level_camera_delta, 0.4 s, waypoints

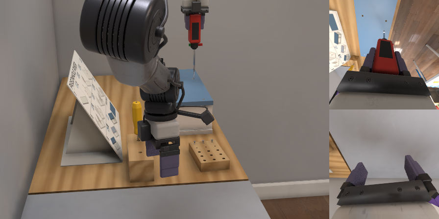R -12 480 950, 0 100 0, 31 0 -95, 94. L 106 352 1797, 0 100 1, 99 0 11, 42. Base. Camera 1477, 0 36 93, 100 1 0

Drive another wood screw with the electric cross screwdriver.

R500500500500500500500 L498498532501500500490 B500500500
